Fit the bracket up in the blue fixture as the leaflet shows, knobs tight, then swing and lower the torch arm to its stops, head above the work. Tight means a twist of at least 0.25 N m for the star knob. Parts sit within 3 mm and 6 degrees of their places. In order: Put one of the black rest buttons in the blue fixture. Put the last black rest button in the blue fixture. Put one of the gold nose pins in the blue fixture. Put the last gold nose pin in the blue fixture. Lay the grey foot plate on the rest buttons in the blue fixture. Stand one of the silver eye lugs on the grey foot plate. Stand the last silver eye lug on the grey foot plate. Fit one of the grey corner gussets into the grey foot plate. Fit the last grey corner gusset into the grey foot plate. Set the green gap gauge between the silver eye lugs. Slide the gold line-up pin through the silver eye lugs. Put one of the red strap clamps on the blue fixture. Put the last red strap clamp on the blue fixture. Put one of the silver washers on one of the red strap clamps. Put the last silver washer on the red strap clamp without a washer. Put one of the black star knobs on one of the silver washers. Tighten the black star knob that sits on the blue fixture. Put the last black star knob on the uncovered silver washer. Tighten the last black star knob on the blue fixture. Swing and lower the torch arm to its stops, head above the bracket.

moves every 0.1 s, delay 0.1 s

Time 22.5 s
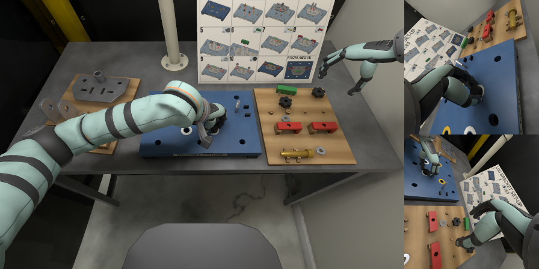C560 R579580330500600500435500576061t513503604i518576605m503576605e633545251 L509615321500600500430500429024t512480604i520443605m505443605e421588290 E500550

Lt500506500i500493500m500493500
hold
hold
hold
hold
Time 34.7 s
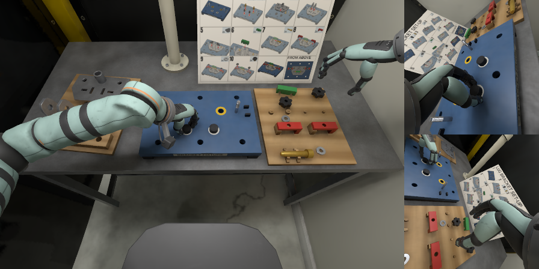C560 R580580330500600500435500576061t513503604i518576605m503576605e633545251 L489615320500600500430499428029t512482605i519440605m506440605e403583284 E500550

hold
Lm499500500
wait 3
L500498499t500502500i501498500m500498500
hold
L499497499
L499495499
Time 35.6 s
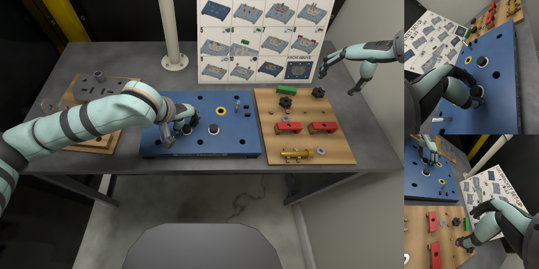C560 R580580330500600500435500576061t513503604i518576605m503576605e633545251 L490615320500600500430499428036t513485605i520437605m505436605e403583284 E500550

L499492499
L499490499
L494484498
L484475498
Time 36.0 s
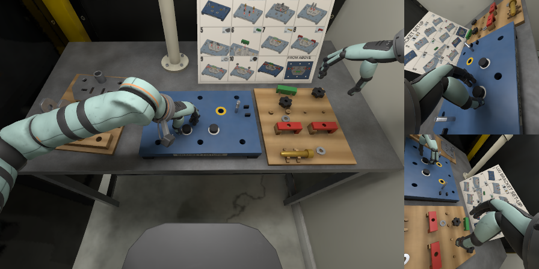C560 R580580330500600500435500576061t513503604i518576605m503576605e633545251 L489612320500600500430500428037t513485605i520436605m505435605e403582285 E500550

L468476497
L450486496
L439494495
L435498495
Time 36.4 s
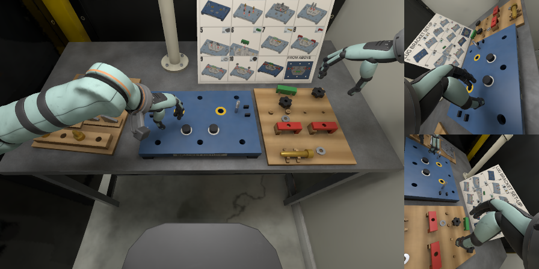C560 R579580330500600500435500576061t513503604i518576605m503576605e632545251 L476604319500600500430500428037t513485605i520436605m505435605e390573279 E500550

L435499495e461477450
L436499495
L437500495
L436500495
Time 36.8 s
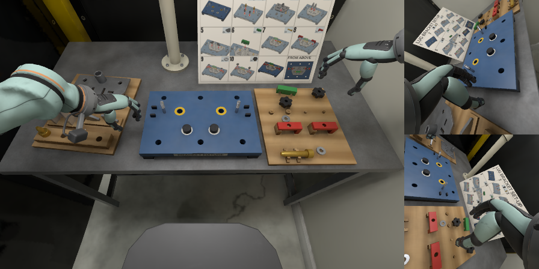C560 R580580330500600500435500576061t513503604i518576605m503576605e633545252 L448604317500600500430500428037t513485605i520436605m505435605e373562257 E500550

L438499496
L443499496
L454501497
L469502497
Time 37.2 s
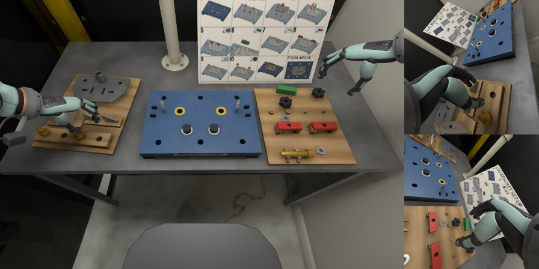C560 R580580330500600500435500576061t513503604i518576605m503576605e633545252 L421604316500600500430500428037t513485605i520436605m505435605e367544239 E500550

L482503498e499498493
L491502498e499505497
L497501498e500504501
hold
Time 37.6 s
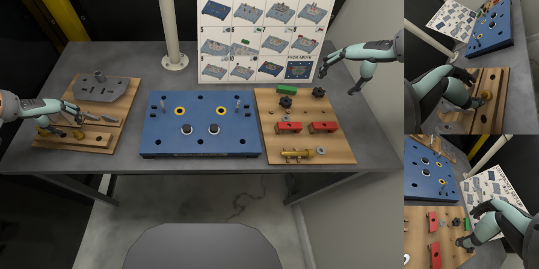C560 R580580330500600500435501576061t513503604i518576605m503576605e633545252 L412605315500600500430500428037t513485605i520436605m505435605e367541236 E500550

hold
hold
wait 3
L501499498
hold
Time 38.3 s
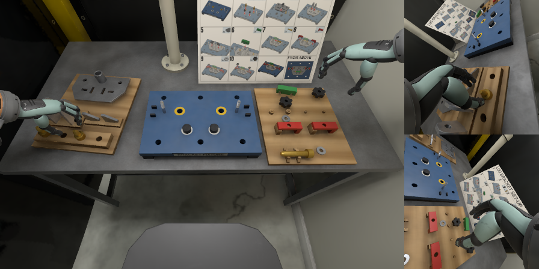C560 R580580330501600500435501576061t513503604i518576605m503576605e633545252 L412606315500600500430500428037t513485605i520436605m505435605e367540236 E500550

hold
hold
L500506499
L500514499501501500500
L500518499
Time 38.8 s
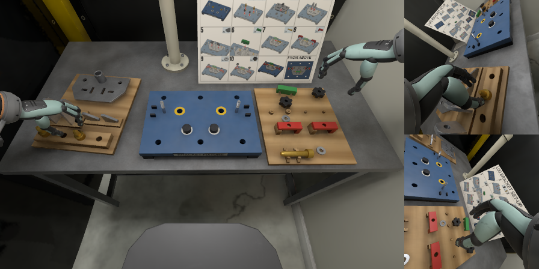C560 R580580330500600500435500576061t513503604i518576605m503576605e633545252 L412607315500600500430499428037t513485605i520436605m505435605e367542236 E500550

L500519499
L500515499
L500510498
L500505498
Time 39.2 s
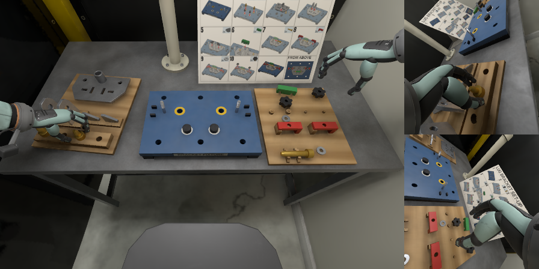C560 R580580330501600500435501576061t513503604i518576605m503576605e633545252 L412615315500600500430500429037t513485605i520436605m505435605e366550236 E500550

hold
L500499499500500500500
Lt500496500i500503500m500503500
Lt500491500i500509500m500508500
L500498499t500488500i500512500m500512500
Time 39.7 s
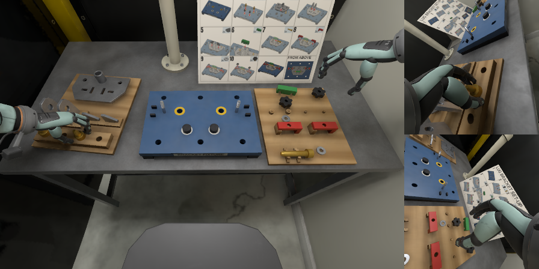C560 R580580330501600500435501576061t513503604i518576605m503576605e633545252 L412617315500600500430500429034t513484605i520437605m505437605e366551236 E500550

Lt500496499i499502499m500502499
Lt500499500i499501500m500501500
Lt500498499i499503499m500501499
Lt501493498i500506499m500505499
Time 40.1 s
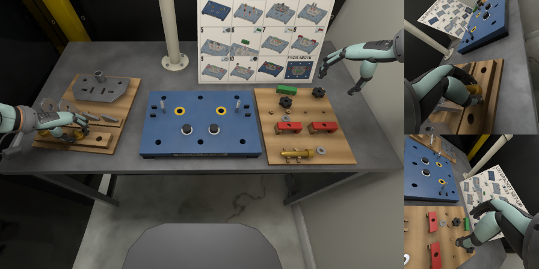C560 R580580330500600500435501576061t513503604i518576605m503576605e633545252 L412617315500600500430500429023t513478604i520443605m505442605e366551236 E500550

Lt501489497i499508498m500506498
hold
Li499506499
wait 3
L500496499
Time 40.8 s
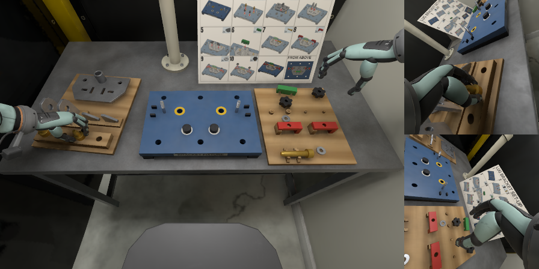C560 R580580330501600500435501576061t513503604i518576605m503576605e633545252 L412617315500600500430500429019t513477604i520445605m505444605e366551236 E500550

L500493499
L500488499
L500484499
L500485498
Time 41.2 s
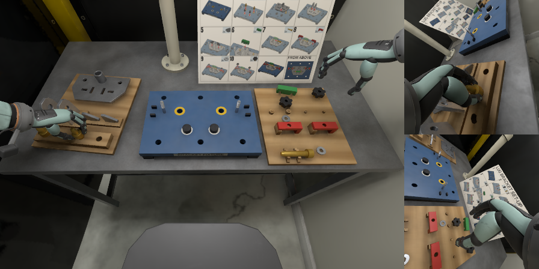C560 R580580330501600500435501576061t513503604i518576605m503576605e633545252 L412614315500600500430500429019t513477604i520445605m505444605e366549236 E500550

L500488499
L500491499
L500494499
hold
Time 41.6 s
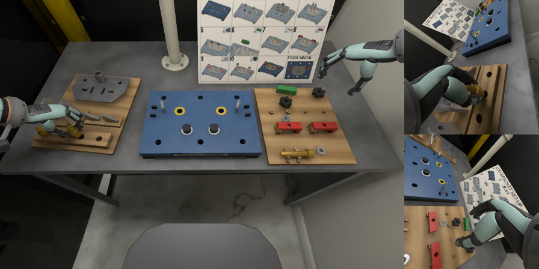C560 R580580330501600500435501576061t513503604i518576605m503576605e633545252 L412610315500600500430500429019t513477604i520445606m505444605e366545236 E500550

hold
L503485499
L509473501500499500500
L525469504500496500500
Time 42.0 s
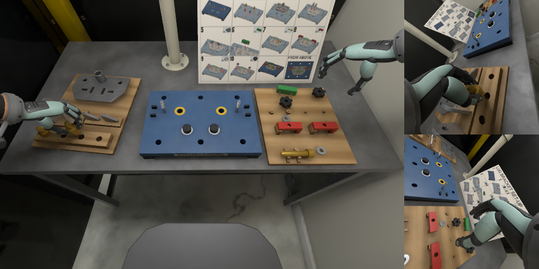C560 R580580330501600500435501576061t513503604i518576605m503576605e633545252 L413605315500600500430500429019t513477604i520445606m505444605e367542236 E500550

L542471507500493500500
L553481510500492499500
L559491512500492499500
L562496513500491500500
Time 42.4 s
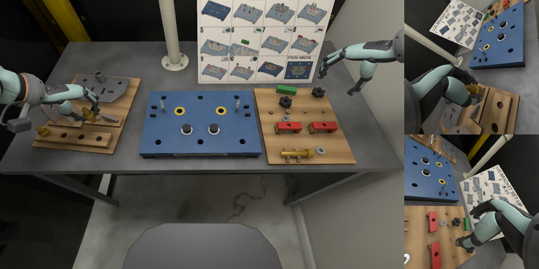C560 R580580330501600500435501576061t513503604i518576605m503576605e633545252 L432596319500600500437500422019t512477604i520445606m505444605e368545245 E500550

L562497513501490500500
L562497512501491499500
L562498512500491499500e544526556
L562499512500491499500e551521553
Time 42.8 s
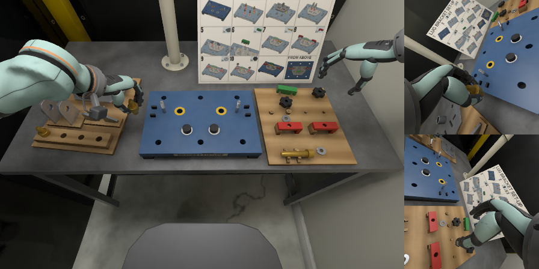C560 R580580330501600500435501576061t513503604i518576605m503576605e633545251 L459596326499600500449499414019t512477604i520445606m505444605e379561269 E500550

L562499511501491499500e555513549
L562499511501491500500e558508543
L561499512500491500500
L561499512500491499500
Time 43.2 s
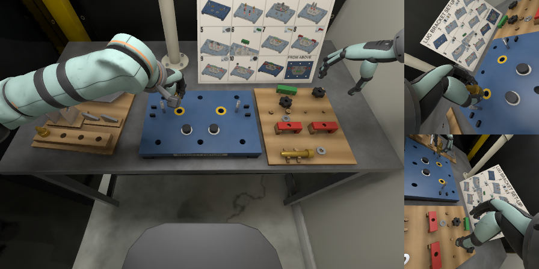C560 R580580330501600500435501576061t513503604i518576605m503576605e633545251 L487596332499600500461500408019t512477604i520445606m505444605e403567292 E500550

L559503511500491499500
L551513509500492499500
L541523507500494499500
L524524504500496499500
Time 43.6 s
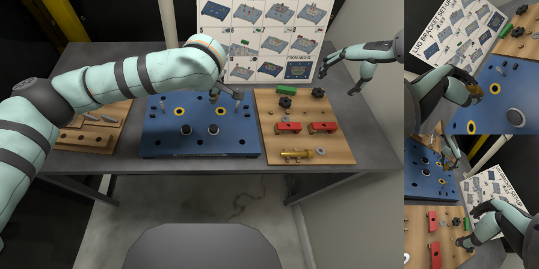C560 R579580330500600500435501576061t513503604i518576605m503576605e632545251 L511600337499600500473499404019t513477604i520445606m505444605e429567302 E500550

L509519501
L500513499
L498506498
L499502499
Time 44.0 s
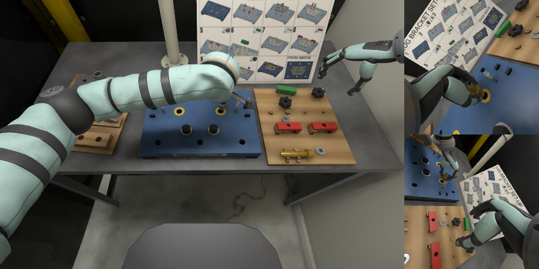C560 R579580330500600500435501576061t513503604i518576605m503576605e633545251 L516608338499600500476500403019t513477604i520445606m505444605e437571301 E500550

L499500499
hold
Lt502490498i499507498m500504499
hold
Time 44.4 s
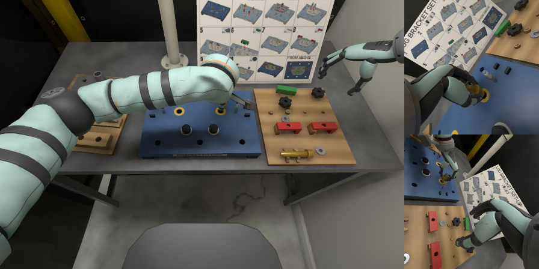C560 R579580330500600500435500576061t513503604i518576605m503576605e632545251 L516608338500600500476500403019t513477604i520445606m505444605e437572301 E500550

hold
hold
L498498499
hold
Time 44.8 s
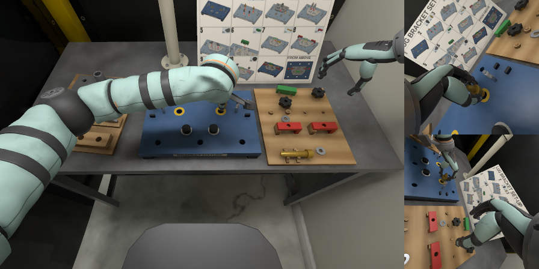C560 R579580330500600500435500576061t513503604i518576605m503576605e632545251 L516608338500600500476500403019t513477604i520445605m505444605e437572301 E500550

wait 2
L498499499
L498500500
L498505499
L498510499
